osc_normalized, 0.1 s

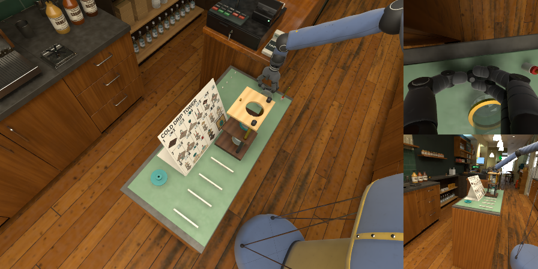R 683 -683 861, -7 2 -100, -98 17 7, 7, tips 0 -17 158, 15 13 160, -15 12 159. Base. Camera 583 354 1910, 21 -43 -88, -83 -56 8

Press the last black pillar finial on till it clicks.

[0.000, 0.002, 0.042, 0.000, 0.000, 0.000, 1.00, 0.000, 0.000, 0.000, 0.000, 0.000, 0.000, 0.000, 0.000, 0.000, 0.000, 0.000, 0.000]
